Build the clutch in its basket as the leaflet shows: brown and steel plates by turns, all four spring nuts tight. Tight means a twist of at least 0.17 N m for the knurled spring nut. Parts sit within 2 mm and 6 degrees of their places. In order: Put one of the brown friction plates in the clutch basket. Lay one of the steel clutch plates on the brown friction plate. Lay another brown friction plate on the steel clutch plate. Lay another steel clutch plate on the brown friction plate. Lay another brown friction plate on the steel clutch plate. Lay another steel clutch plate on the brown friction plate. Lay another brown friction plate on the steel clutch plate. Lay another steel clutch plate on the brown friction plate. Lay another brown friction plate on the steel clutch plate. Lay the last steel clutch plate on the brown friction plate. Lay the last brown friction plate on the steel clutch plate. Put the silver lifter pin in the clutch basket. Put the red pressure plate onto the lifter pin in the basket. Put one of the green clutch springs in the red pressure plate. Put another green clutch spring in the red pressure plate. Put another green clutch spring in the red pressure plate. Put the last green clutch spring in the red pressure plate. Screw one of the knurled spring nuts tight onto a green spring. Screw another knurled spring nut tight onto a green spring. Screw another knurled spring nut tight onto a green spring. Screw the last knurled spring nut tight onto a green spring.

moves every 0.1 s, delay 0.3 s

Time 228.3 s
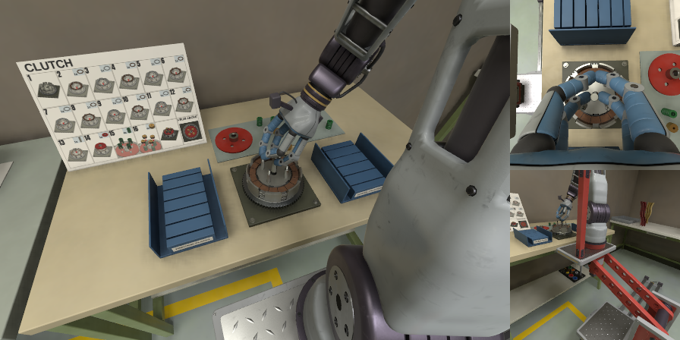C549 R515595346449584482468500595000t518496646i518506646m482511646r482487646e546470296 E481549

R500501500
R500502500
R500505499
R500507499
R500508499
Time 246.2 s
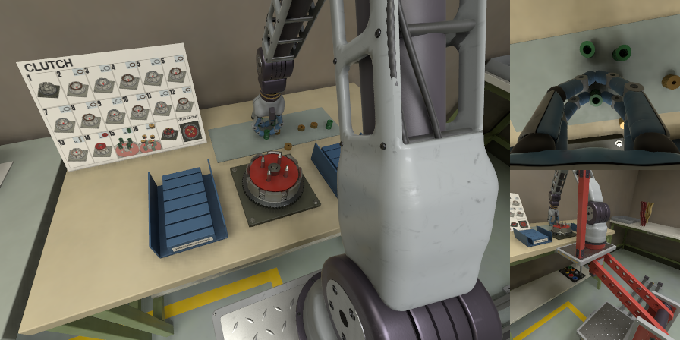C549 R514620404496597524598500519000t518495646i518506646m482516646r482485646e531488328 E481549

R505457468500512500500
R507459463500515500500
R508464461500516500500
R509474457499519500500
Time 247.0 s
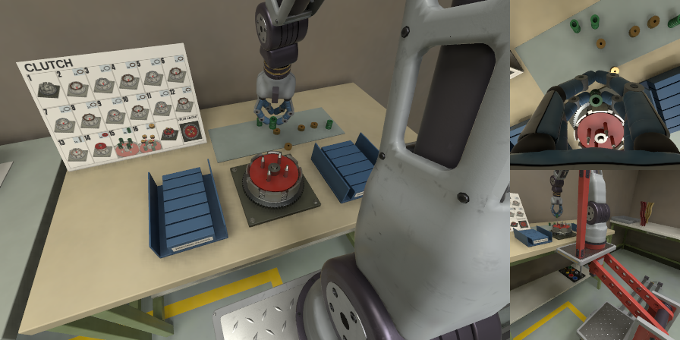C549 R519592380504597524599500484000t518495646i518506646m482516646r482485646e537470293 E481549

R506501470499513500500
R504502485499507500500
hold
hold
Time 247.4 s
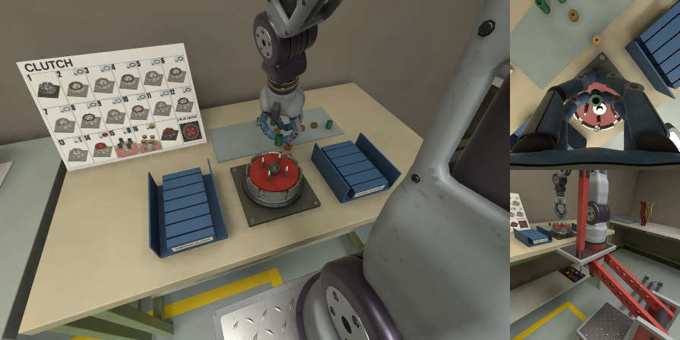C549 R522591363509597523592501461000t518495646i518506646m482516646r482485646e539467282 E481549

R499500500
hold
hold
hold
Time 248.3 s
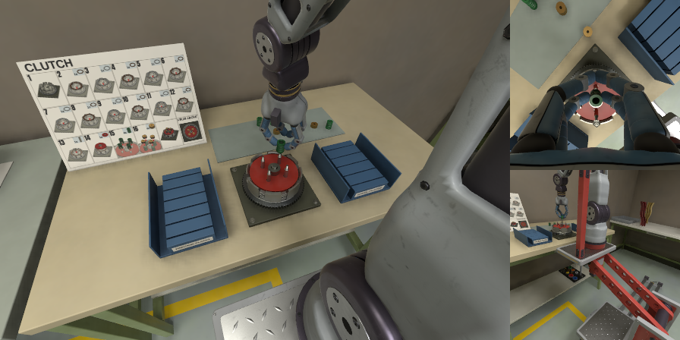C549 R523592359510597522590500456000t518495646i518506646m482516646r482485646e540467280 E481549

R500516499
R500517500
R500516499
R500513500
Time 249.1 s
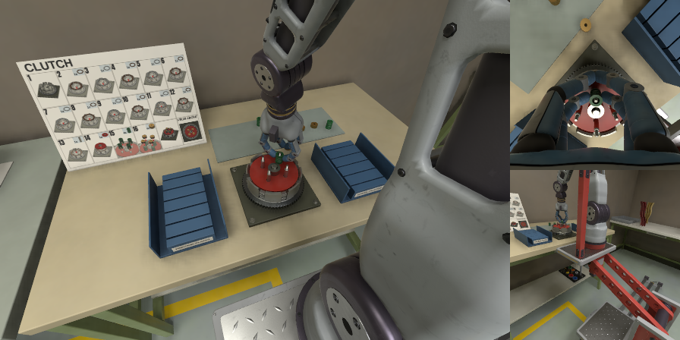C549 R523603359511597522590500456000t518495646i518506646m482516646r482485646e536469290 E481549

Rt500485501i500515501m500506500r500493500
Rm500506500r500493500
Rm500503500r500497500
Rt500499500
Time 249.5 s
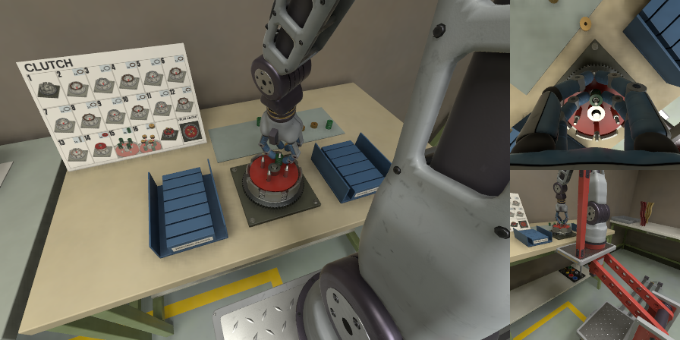C549 R523604359511597522590500456014t518484646i518514646m482518646r482482646e536469290 E481549

Ri500501500
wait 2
R500493499
R500485501t500498500i500502500m500501500r500499500
R498479508500495500500t500497500i500503500m500502500r500498500
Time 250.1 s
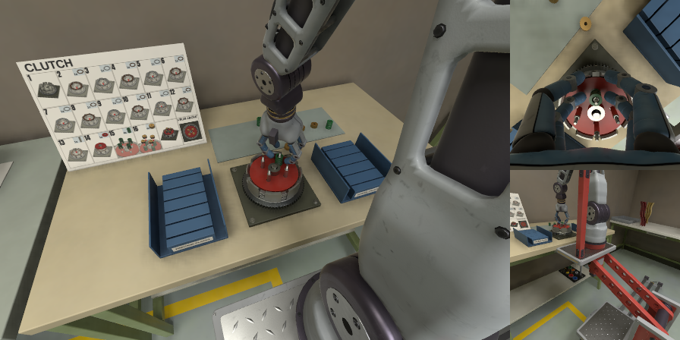C549 R523604359511597522590500456027t518478647i518522647m482523646r482477646e536469290 E481549

R495480519500488500500i500503500
R491484534500479500500m500502500
R487490547500471500500
R485496557500466500500
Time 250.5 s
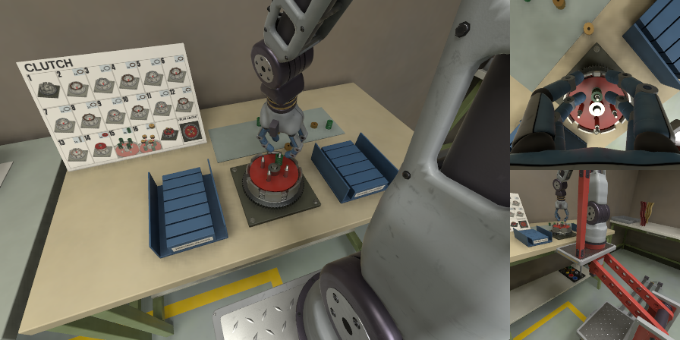C549 R522597362510597523593500462032t518476647i518524647m482524647r482476646e538468286 E481549

R486499559500465500500
R487504558500466500500
R488510554501468501500
R490518551501472501500
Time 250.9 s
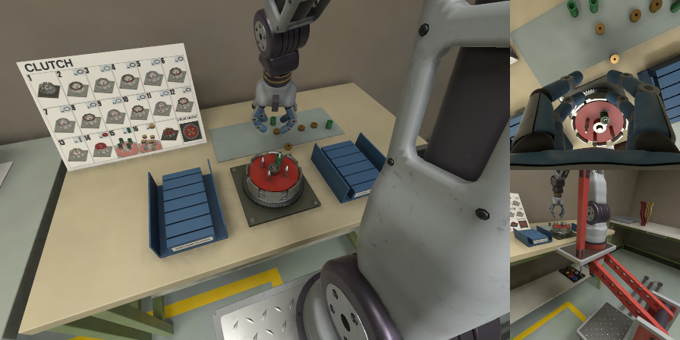C549 R516594383499597524600499505034t518475647i518525647m482525647r482476646e536472299 E481549

R491524549501476500500
R490527548500478500500
R488527545500479500500
R489523537501483501500
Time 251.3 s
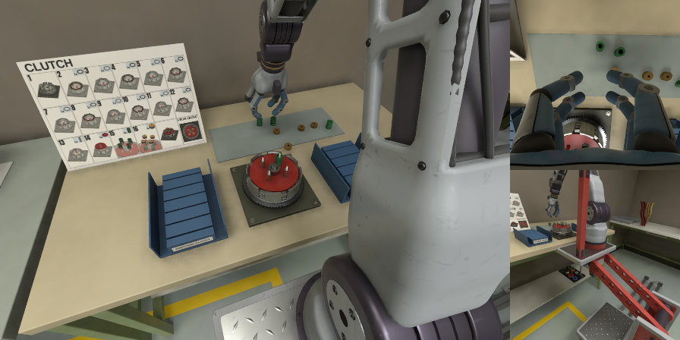C549 R511601404490597522590500543034t518475647i518525647m482525647r482476646e533481318 E481549

R492517527501487501500
R496509516501493500500
R498505507
hold
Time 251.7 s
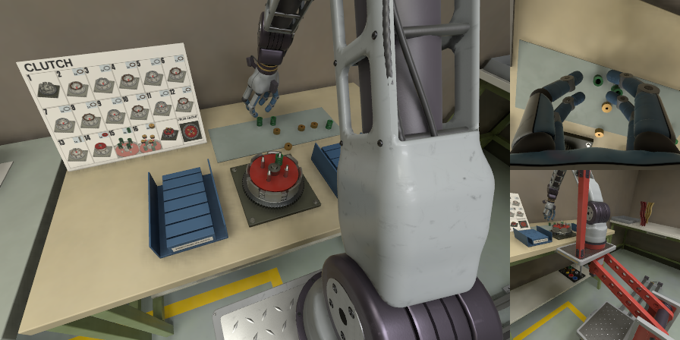C549 R507609418485597518578500562034t518475647i518525647m482525647r482476646e532490331 E481549

hold
hold
hold
R499505500500499500500
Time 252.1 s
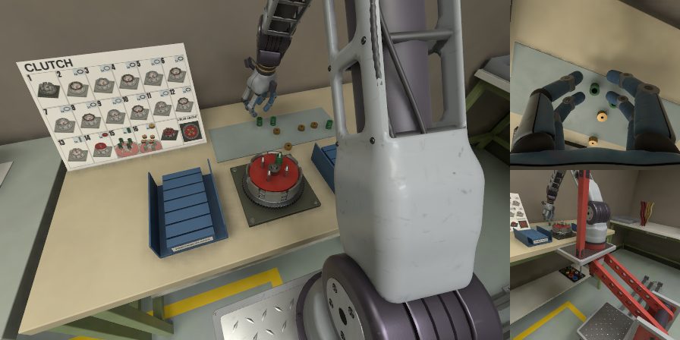C549 R506611421484597518576500565034t518475647i518525647m482525647r482476646e531493335 E481549

R499510500
R499517499
R499518499
R499518499
R499513500
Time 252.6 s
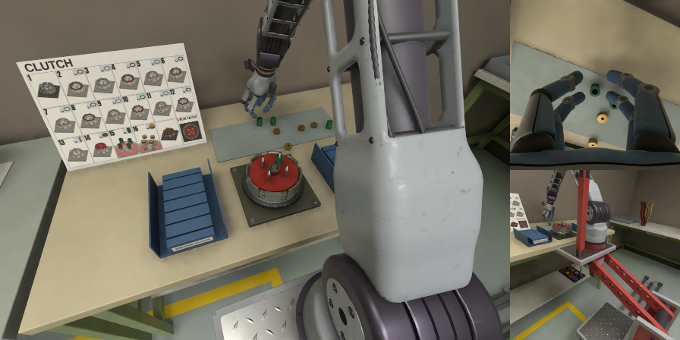C549 R506614421484597518575500566034t518475647i518525647m482525647r482476646e531495337 E481549

R500507500500500501500
hold
hold
Rt500502500i500498500m500498500r500501500
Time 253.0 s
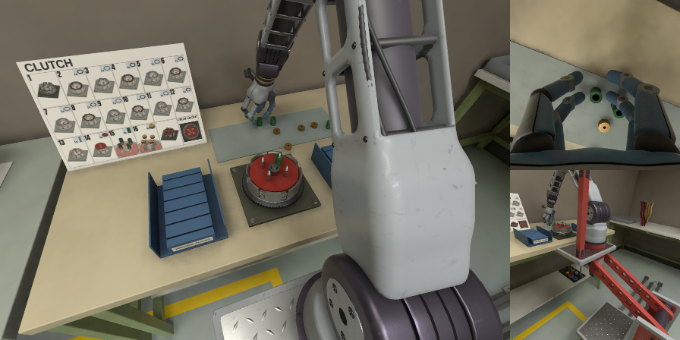C549 R506620420484597518575500566034t518475647i518525647m482525647r482476646e530497339 E481549

R500500500t500506500i500495500m500495500r500504500
Ri500495500
Rt500506500i500495500m500495500r500504500
Rt500506500i500495500m500495500r500504500
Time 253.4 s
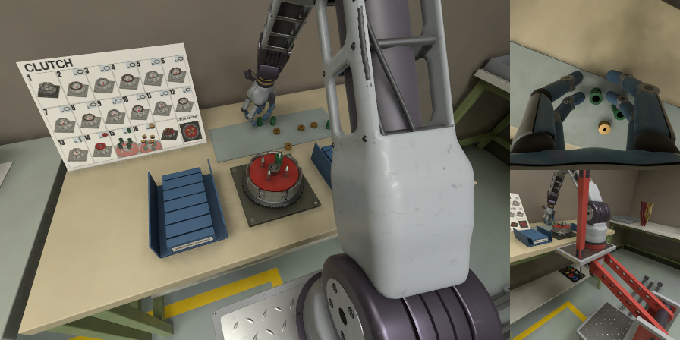C549 R506620420484597518575500566032t518476647i518524647m482524647r482476646e530497339 E481549

Rt500505500i500495500m500495500r500504500
Rt500506500i500495500m500495500r500504500
Rt500505500i500495500m500495500r500504500
Rt500505500i500495500m500498500r500504500
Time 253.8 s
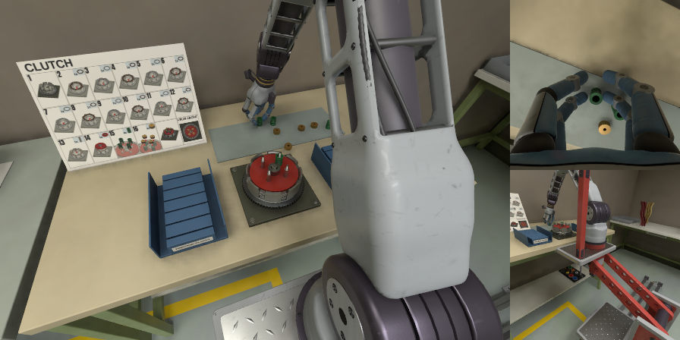C549 R506620420484597518575500566016t518485647i518517647m482518647r482481646e530497339 E481549

Rt500505500i500495500m500500499r500499500
Rt500505500i500494500m500500499r500499500
Rt500505500i500494500
Ri500494500
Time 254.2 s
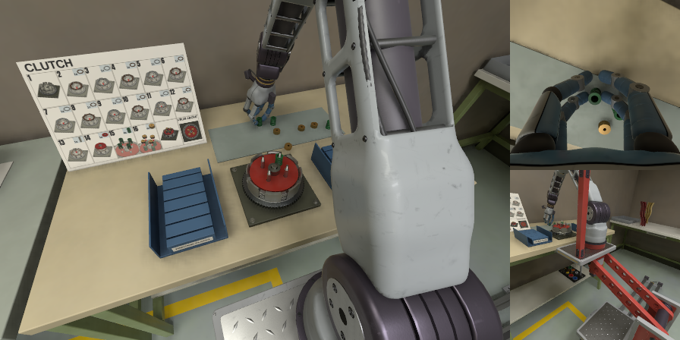C549 R506620420484597518575500566005t518491647i518512647m482517647r482483647e530497339 E481549

Rt500502499i500497498m500497499r500504499
Rt500505497i500492496m500492497r500509497
Rt500509495i500488493m500487495r500514495
Ri500487494m500487495r500513495
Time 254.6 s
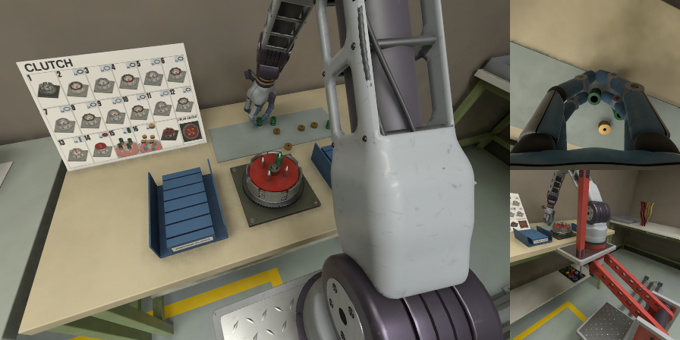C549 R506620420484597518575500566000t518494647i518508648m482516646r482482647e530497339 E481549

Ri500488494
hold
hold
R500495500
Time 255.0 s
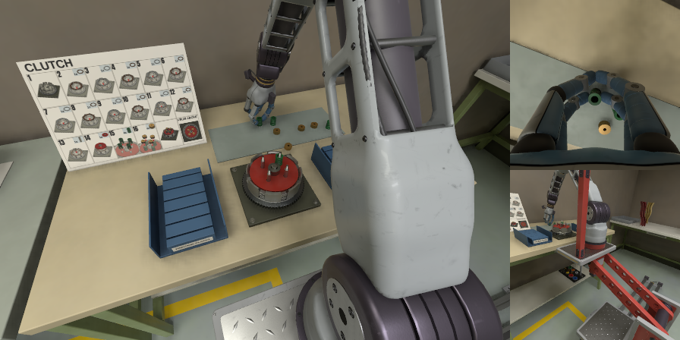C549 R506620420484597518575500566000t518496646i518507646m482515646r482484646e530497339 E481549

R500488499
R500478492500498500500
R500472482500497500500
R500467471500495500500
R500465464500494500500
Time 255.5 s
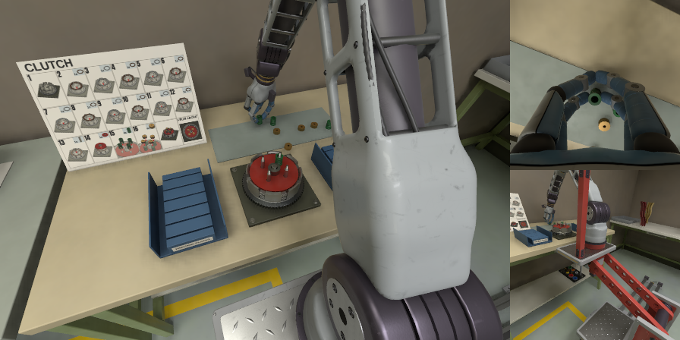C549 R506617420483597518575500566000t518496646i518507646m482515646r482484646e530496338 E481549

R500464458500493500500
R499465456499493500500
R500470455499493499500
R500476454499493499500
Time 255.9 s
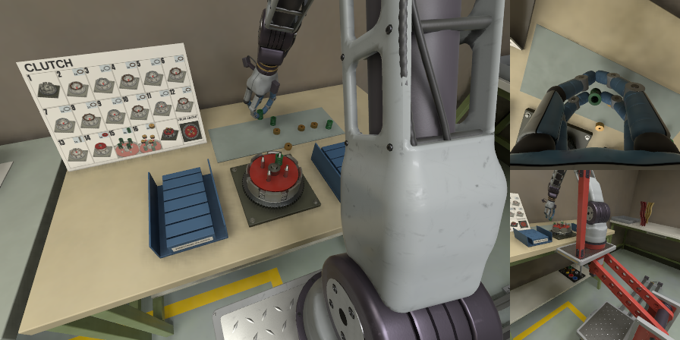C549 R506602406482597517569500572000t518496646i518507646m482515646r482484646e533483322 E481549

R500485451500492500500
R500492449500491500500
R499498447499491500500
R499500447499491500500
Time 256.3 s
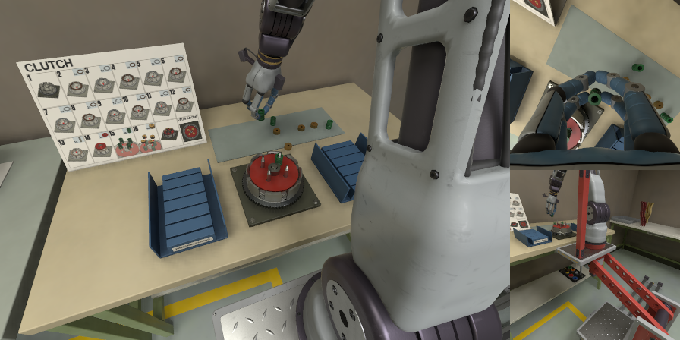C549 R506593389481597516563500578000t518496646i518507646m482515646r482484646e535476309 E481549

R500501448499491500500
R502501450499492500500
R501501459499493500500
R501501471500495500500
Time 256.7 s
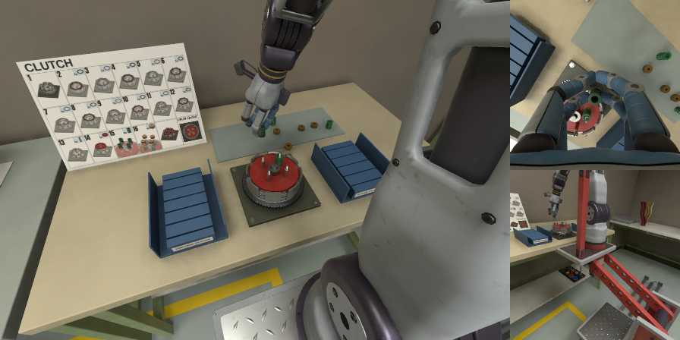C549 R506592365479597513551499586000t518496646i518507646m482515646r482484646e538469289 E481549

R500501485
R500500494
R500500500499500500500
R500500500
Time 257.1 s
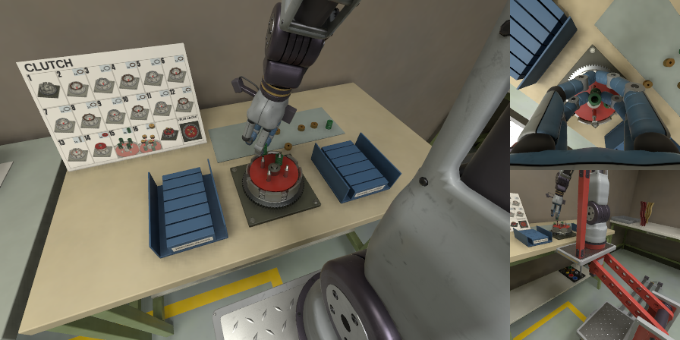C549 R507592353478597512545499589000t518496646i518507646m482515646r482484646e541467279 E481549

hold
hold
hold
R500502501
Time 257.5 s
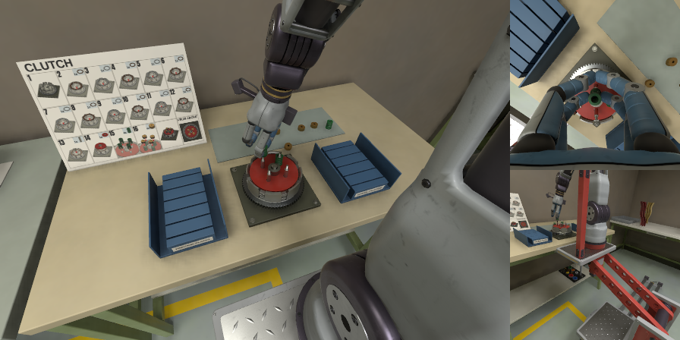C549 R506592352478597511545500589000t518496646i518507646m482515646r482484646e541467279 E481549

R500505501
R500509501
R500512501
R500514501
R500516500
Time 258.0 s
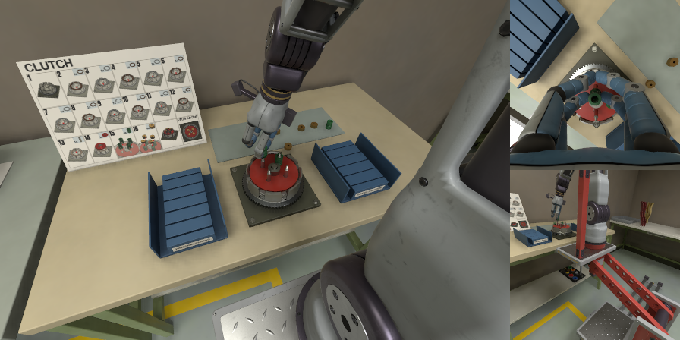C549 R506594353478597511545500589000t518496646i518507646m482515646r482484646e540467281 E481549

R500516499
R499516499
R499513500
R500509501
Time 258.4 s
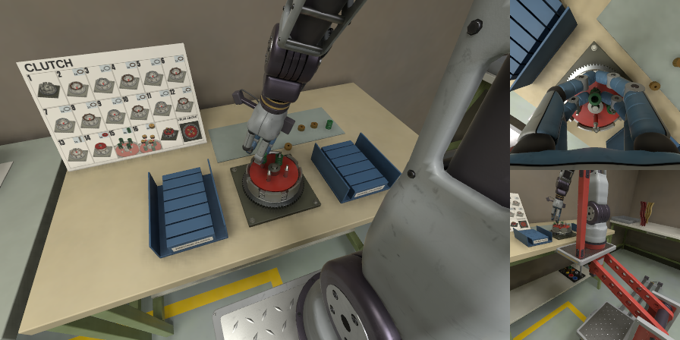C549 R506599353478597511545500589000t518496646i518507646m482515646r482484646e539468285 E481549

R500505500t500502498i500495497m500492497r500508497
Rt500491500i500506500m500500499r500500499
Rt500483501i500514501m500506501r500494501
Ri500515501m500507501r500493501
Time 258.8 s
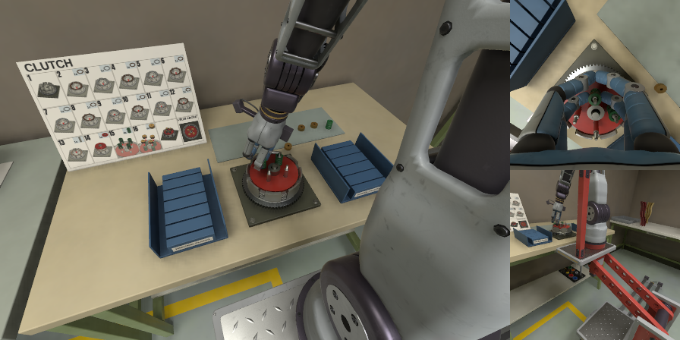C549 R506604353478597511545500589000t518496646i518507646m482515646r482484646e537469290 E481549

Ri500511501m500507501r500493501
Rm500503500r500497500
hold
Rr500501500
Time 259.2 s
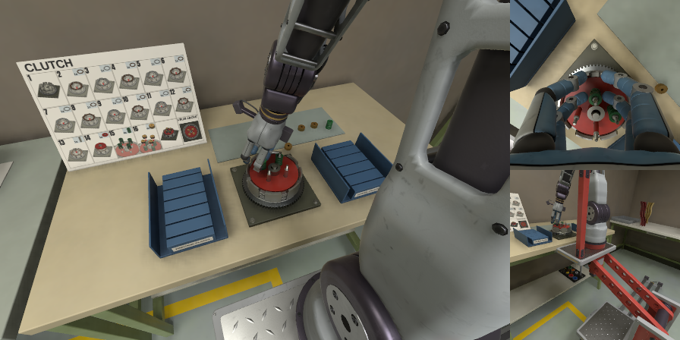C549 R506604353478597511545500589025t518479647i518520647m482521647r482478647e537469290 E481549

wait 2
R501493500
R501486502500499500500t500498500i500501500m500501500r500499500
R502479507500497500500t500496500i500503500m500503500r500497500
R502477516500494500500
R504479529500489500500
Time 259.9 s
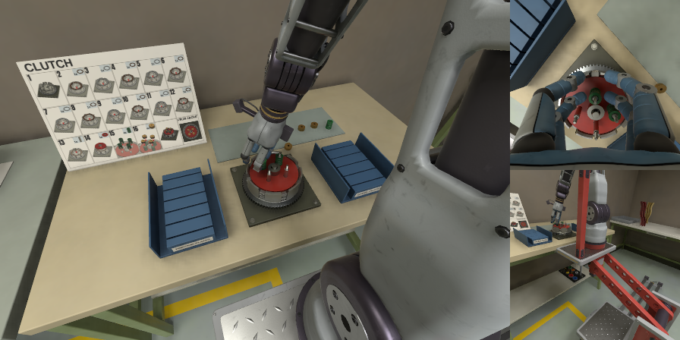C549 R506602353478597511545500589027t518479647i518522647m482522646r482478647e537469289 E481549

R506486541500485500500
R508492550499481500500
R509494553500479500500
R509498554500479500500
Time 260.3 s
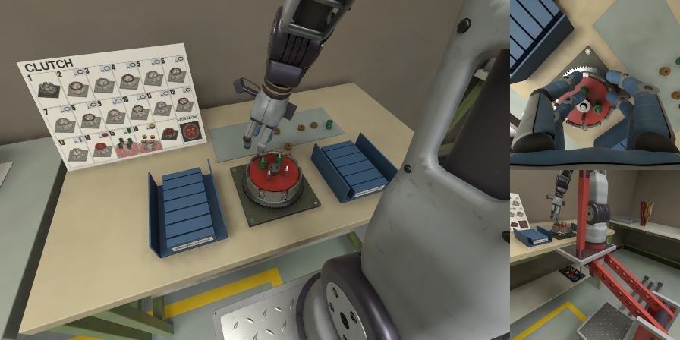C549 R508594363477597508532500595034t518475647i518525647m482525647r482475647e539469291 E481549

R508502552501480500500
R508511550501482500500
R508519546500484500500
R507526543500486500500
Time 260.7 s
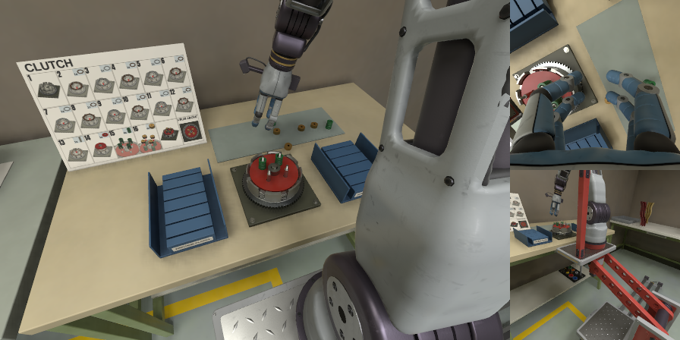C549 R511592382476597501507501600034t518475647i518525647m482525647r482475647e538473304 E481549

R507528541501488500500
R507528541501489500500
R507527540501489500500
R506523533501490500500
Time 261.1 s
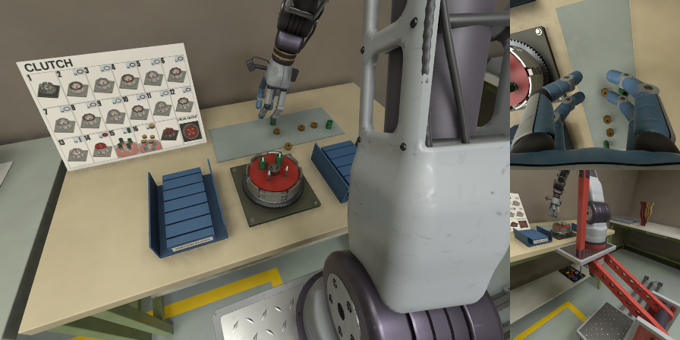C549 R514601402476597495482500598034t518475647i518525647m482525647r482475647e538487328 E481549

R506517524501493500500
R504509513
R502504506500499500500
R500499501
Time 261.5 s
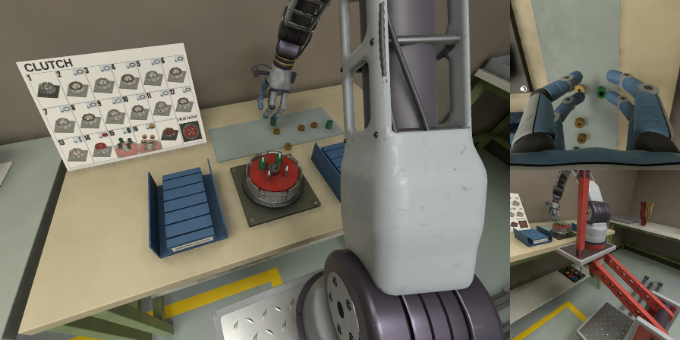C549 R516610415477597493470500595034t518475647i518525647m482525647r482475647e538496339 E481549

hold
hold
hold
R500504500
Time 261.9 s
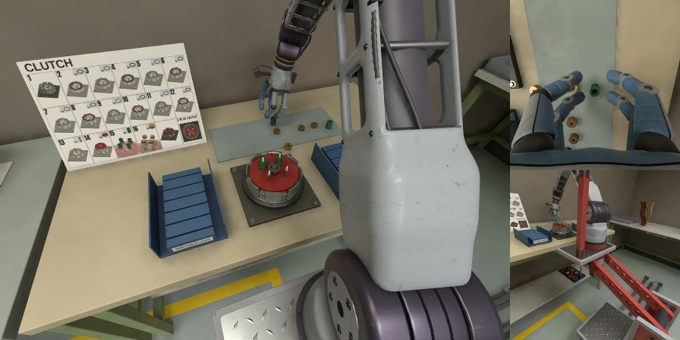C549 R517612417477597492468500595034t518475647i518525647m482525647r482475647e538500343 E481549

R500509500
R501515500
R501517501
R500516501
R500512501
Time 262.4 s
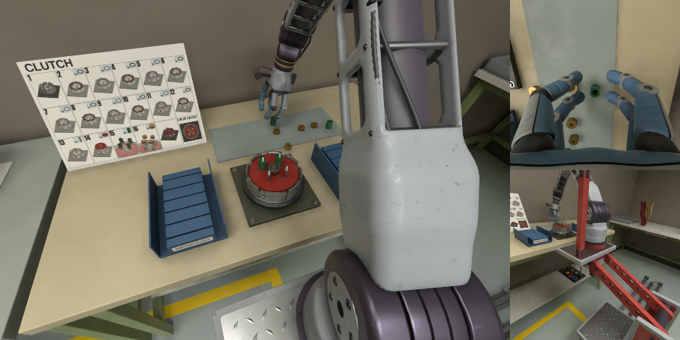C549 R517614417477597492468500595034t518475647i518525647m482525647r482475647e538501344 E481549

R500507500
hold
hold
Rt500503500i500498500m500498500r500502500
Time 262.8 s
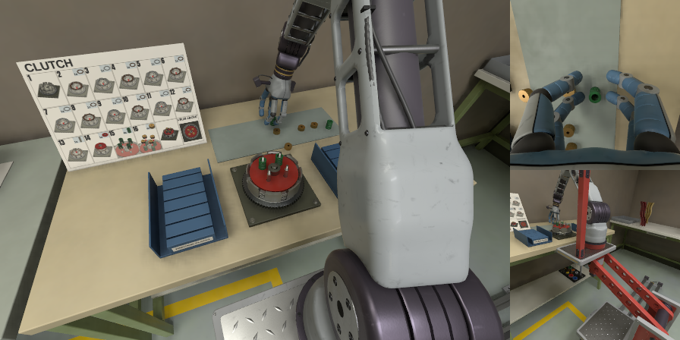C549 R517620417477597492468500595034t518475647i518525647m482525647r482475647e538504346 E481549

Rt500506500i500495500m500495500r500505500
Rt500506500i500495500
Rt500506500i500495500m500495500r500505500
Rt500506500i500494500m500495500r500505500
Rt500506500i500494500m500495500r500505500
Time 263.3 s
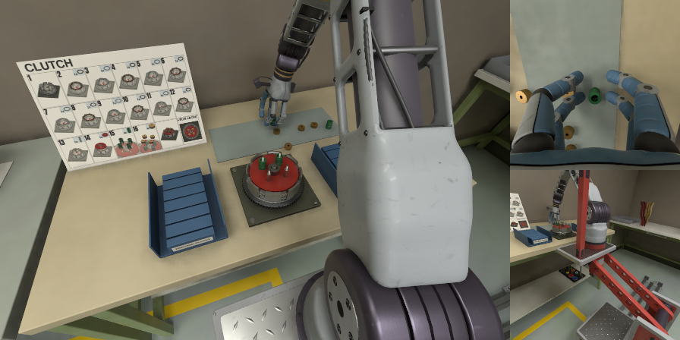C549 R517620417477597492468500595030t518477647i518523647m482524647r482477647e538504346 E481549

Rt500506500i500494500m500495500r500505500
Rt500506500i500494500m500495500r500501500
Rt500506500i500494500m500500499
Rt500506500i500494500m500501500
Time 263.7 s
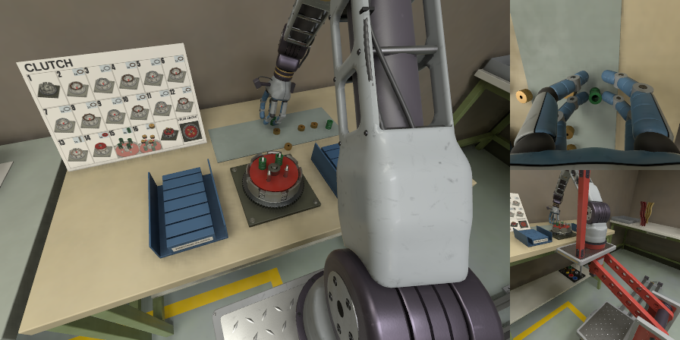C549 R517620417477597492468500595014t518486647i518516647m482518647r482482647e538504346 E481549

Rt500506499i500494499
Ri500494500
Rt500503498i500496498m500495498r500506498
Rt500506497i500491495m500489496r500511496
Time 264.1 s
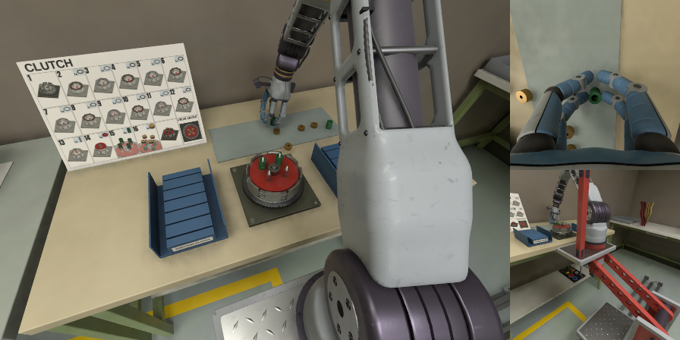C549 R517620417477597492468500595002t518492647i518510647m482518647r482482647e538503346 E481549

Rt500509495i500487493m500485494r500515494
Ri500488494m500486495
Rt500508496
Rr500513495
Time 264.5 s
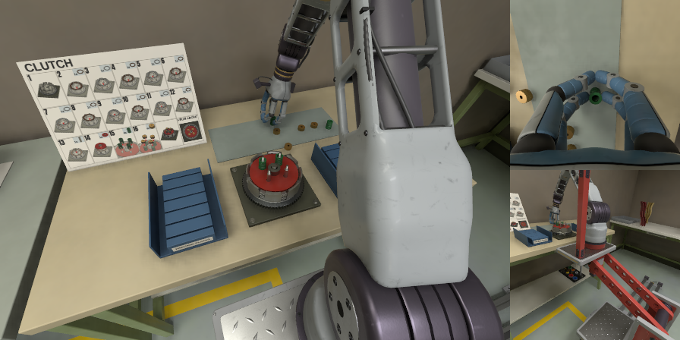C549 R517620417477597492468500595000t518495646i518507646m482517646r482484647e538504346 E481549

R500497500
R500491499500499499500
R499483494500498499500
R499476486500496500500
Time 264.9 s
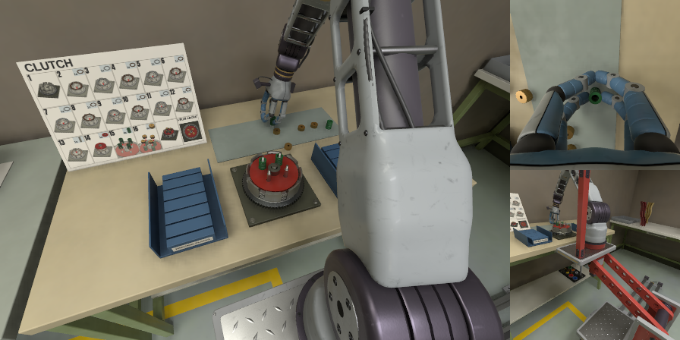C549 R517620417477597492468500595000t518495646i518507646m482516646r482485646e538504346 E481549

R498471475500493500500
R498469464500490500500
R496468458500488500500
R496468455499487500500
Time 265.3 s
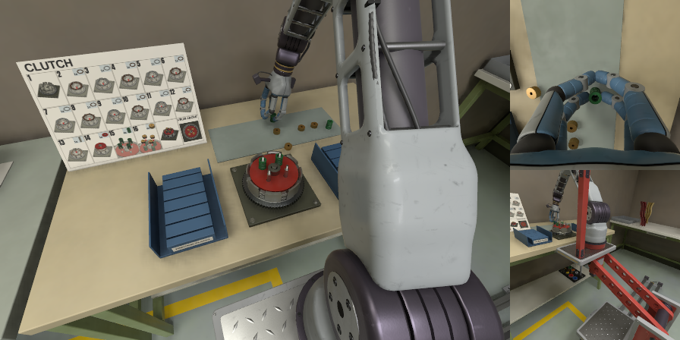C549 R517613414478597492465500594000t518495646i518507646m482516646r482485646e538497340 E481549

R496470454499487500500
R497471452499487500500
R497477451499487500500
R495486449499486500500
